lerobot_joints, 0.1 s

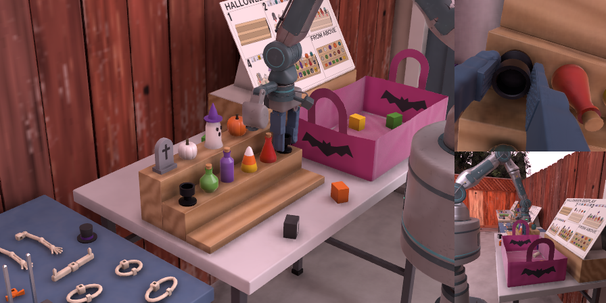R joints -4 42 114 0 24 9, 522 32 97, 0 0 -100, 9 100 0, 34. Torso joints 209. Base. Camera -345 1408 861, 54 -72 -43, -80 -60 -1
{"j1.pos": -3.8, "j2.pos": 41.6, "j3.pos": 114.0, "j4.pos": -0.5, "j5.pos": 24.2, "j6.pos": 9.2, "grip.pos": 38, "t1.pos": 208.5, "forward.pos": 0.0, "left.pos": 0.0, "turn_left.pos": 0.0}

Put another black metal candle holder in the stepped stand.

{"j1.pos": -3.8, "j2.pos": 42.1, "j3.pos": 113.8, "j4.pos": -0.4, "j5.pos": 24.0, "j6.pos": 9.2, "grip.pos": 50, "t1.pos": 208.3, "forward.pos": -0.1, "left.pos": 0.0, "turn_left.pos": 0.0}
